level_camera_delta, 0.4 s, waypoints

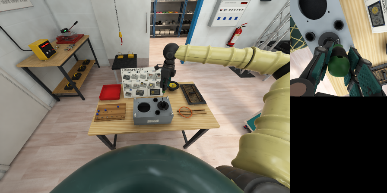R 140 455 519, 0 100 0, 57 0 82, 31. Base. Head -5 48. Camera 777, 0 74 67, 100 0 0

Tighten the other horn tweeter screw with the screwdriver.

R499500497500402500470 B500500500 E500500
